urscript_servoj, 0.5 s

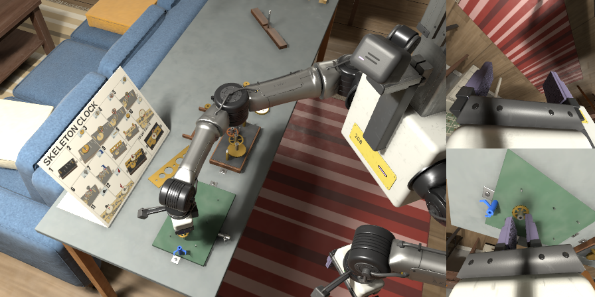R joints 86 11 -92 59 -92 86 -127, 650 -49 877, 0 0 -100, -7 -100 0, 19. L joints -16 129 26 125 124 -74 45, 377 311 1086, 0 0 -100, 0 -100 0, 94. Torso joints 406. Base. Camera 731 486 1946, -22 -56 -80, -93 36 0
servoj([1.4973, 0.1855, -1.6013, 1.0320, -1.6076, 1.4956, -2.2228]) # right
rq_move(202) # right
servoj([-0.2765, 2.2528, 0.4577, 2.1897, 2.1725, -1.2844, 0.7842]) # left
rq_move(0) # left
set_torso([0.406])
set_base([0.000, 0.000, 0.0000])

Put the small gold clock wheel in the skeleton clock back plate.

servoj([1.4684, 0.1765, -1.6123, 1.0075, -1.6226, 1.4662, -2.2357]) # right
set_base([0.000, 0.000, 0.0001])
